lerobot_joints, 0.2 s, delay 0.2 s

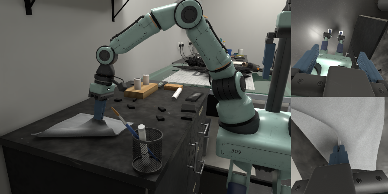R joints 13 14 -54 95 18 46 15, 202 -601 55, 14 -13 -98, -99 -4 -13, 3. L joints -47 20 0 77 -19 92 47, 295 -36 271, 0 0 -100, 0 -100 0, 94. Torso joints 294. Camera 829 -145 355, -88 -38 -29, -39 92 1
{"right_j1.pos": 12.8, "right_j2.pos": 13.8, "right_j3.pos": -53.5, "right_j4.pos": 94.8, "right_j5.pos": 17.7, "right_j6.pos": 46.0, "right_j7.pos": 15.0, "right_grip.pos": 3, "left_j1.pos": -47.3, "left_j2.pos": 20.3, "left_j3.pos": 0.4, "left_j4.pos": 77.0, "left_j5.pos": -19.3, "left_j6.pos": 92.4, "left_j7.pos": 47.1, "left_grip.pos": 100, "t1.pos": 294.1}

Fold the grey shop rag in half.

{"right_j1.pos": 6.1, "right_j2.pos": -5.1, "right_j3.pos": -56.1, "right_j4.pos": 120.3, "right_j5.pos": 1.6, "right_j6.pos": 23.6, "right_j7.pos": 53.2, "right_grip.pos": 0, "left_j1.pos": -47.3, "left_j2.pos": 20.3, "left_j3.pos": 0.4, "left_j4.pos": 77.0, "left_j5.pos": -19.3, "left_j6.pos": 92.4, "left_j7.pos": 47.1, "left_grip.pos": 100, "t1.pos": 294.1}
